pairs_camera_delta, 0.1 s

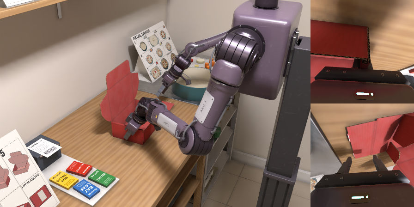R 29 -57 1773, -54 74 41, -37 23 -90, 66. L -124 144 1496, -45 65 61, -40 47 -79, 9. Base. Camera 885, 2 -87 -49

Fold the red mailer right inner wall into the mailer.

R: position x=+0 y=+9 z=+6 rotation rx=+2.5 ry=+1.4 rz=+0.7 | L: position x=+0 y=+3 z=+2 rotation rx=+0.8 ry=-0.4 rz=+0.3 grip=-2 | base forward=+0 left=+0 turn_left=+0.0
